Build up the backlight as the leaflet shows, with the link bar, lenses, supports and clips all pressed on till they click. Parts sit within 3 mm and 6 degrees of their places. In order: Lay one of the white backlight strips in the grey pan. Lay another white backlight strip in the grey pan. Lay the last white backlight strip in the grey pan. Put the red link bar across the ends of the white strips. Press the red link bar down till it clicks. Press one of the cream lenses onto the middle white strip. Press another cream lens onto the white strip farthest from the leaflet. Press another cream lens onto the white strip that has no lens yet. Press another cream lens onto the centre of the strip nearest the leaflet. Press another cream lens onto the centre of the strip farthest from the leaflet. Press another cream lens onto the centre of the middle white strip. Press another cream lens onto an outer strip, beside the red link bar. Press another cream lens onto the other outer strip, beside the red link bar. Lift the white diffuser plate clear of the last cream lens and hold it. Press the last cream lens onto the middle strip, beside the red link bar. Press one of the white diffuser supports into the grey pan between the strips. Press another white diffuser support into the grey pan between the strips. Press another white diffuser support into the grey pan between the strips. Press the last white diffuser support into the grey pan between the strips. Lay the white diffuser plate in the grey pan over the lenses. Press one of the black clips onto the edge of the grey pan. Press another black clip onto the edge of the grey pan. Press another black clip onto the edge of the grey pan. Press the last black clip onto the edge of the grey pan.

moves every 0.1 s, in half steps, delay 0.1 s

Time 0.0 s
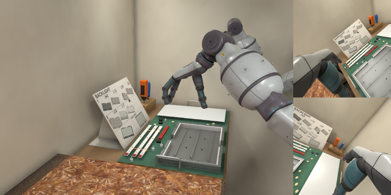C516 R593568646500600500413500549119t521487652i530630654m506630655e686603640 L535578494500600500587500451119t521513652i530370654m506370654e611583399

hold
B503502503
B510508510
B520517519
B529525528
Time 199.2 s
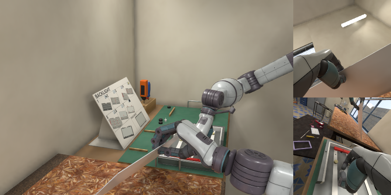C516 R560647524500600500435500424000t524544634i527572636m509554593e649592632 L508589424427550547542587473000t522454652i529438653m507436653e663599357

Rt501502498i501497498m500500497
Rm500499496
R500496500t501504499i501496499m500500496
R500492500m500500496
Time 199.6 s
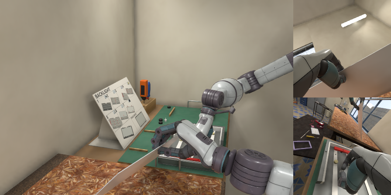C516 R560647524500600500435500424000t524543633i528571635m509554589e649592632 L508590424427550547542587473000t522454652i529438653m507436653e663599357

R500482507t500505498i500495498m500500496 Lt507475490m499510494
R499474520t500506497i500494497m500500496
R499472530m500500496
R499478533m500500496
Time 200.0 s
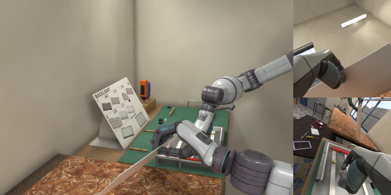C516 R560643527500600500435500424000t524543633i527570635m509554584e649590634 L508590424427550547542587473000t522454652i529438653m505437653e663599357

R498488526
Rt501505498i501495498m500501497
Rt501504499i501497499
Rt501503499m500501500
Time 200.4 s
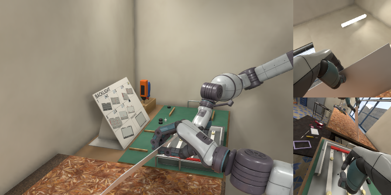C516 R560641531500600500435500424000t524543633i527570636m509555580e651588637 L508590424427550547542587473000t522454652i529438653m505437653e663599357

Rm500500502
R500506500m500500503
R503518500
R503524500
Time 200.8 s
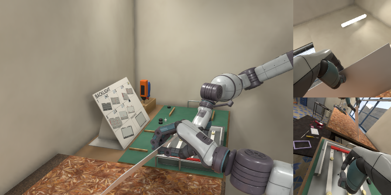C516 R560642531500600500435500424000t524543633i528570636m509555582e651588637 L508589424427550547542587473000t522454652i529438653m505437653e663599357

R502520499
R499512498
R500510500
R501508502
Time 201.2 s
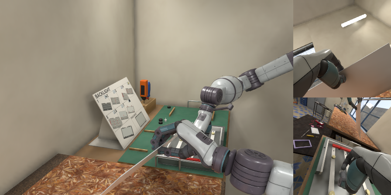C516 R560645531500600500435500424000t524543633i528570636m509555583e652590636 L508590424427550547542587473000t522454652i529438653m505437653e663599357

R501508502
R500512500
R500516500
R502516499 Lt506475490
